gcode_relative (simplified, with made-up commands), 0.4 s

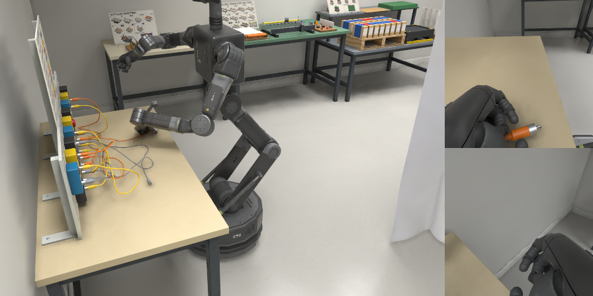R 438 -329 235, 51 24 -83, 42 -91 0, 12, tips 17 28 106, 17 66 108, 7 44 74, -10 40 66, -21 39 60. L 354 -5 3, -53 -17 -83, -31 95 0, 12, tips 17 -28 107, 17 -66 108, 6 -44 74, -10 -40 66, -21 -39 60. Base. Camera 675 1785 880, -32 -82 -48, -93 37 -2

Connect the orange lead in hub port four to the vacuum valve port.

T1 G91 G1 X-0.3 Y-0.2 Z0.1 A0.0 B0.0 C0.0 S12.3
T2 G91 G1 X0.0 Y0.0 Z-5.6 A0.0 B0.0 C0.0 S12.7
T2 M100 (ring) 0.1 -0.1 1.3
